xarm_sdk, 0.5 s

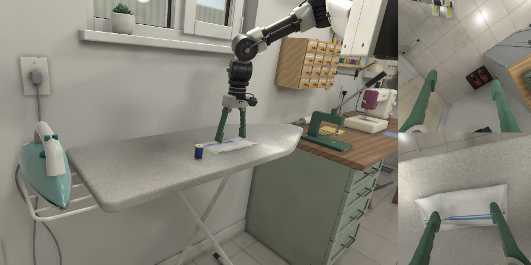R 346 -701 918, 0 1 -100, 72 69 0, 115. L 507 401 1149, 0 0 -100, 0 100 0, 124. Camera 405 236 1222, 7 -95 -31, -99 -10 9
right.set_servo_cartesian([346.1, -701.1, 917.6, 179.8, -0.3, 134.0])
right.set_gripper_position(786)
left.set_servo_cartesian([507.5, 401.1, 1149.4, -179.9, 0.0, -180.0])
left.set_gripper_position(850)

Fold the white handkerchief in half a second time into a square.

right.set_servo_cartesian([339.7, -718.2, 908.0, 180.2, 0.0, 134.0])
right.set_gripper_position(850)
left.set_servo_cartesian([507.5, 401.1, 1149.4, -180.0, 0.0, -180.0])
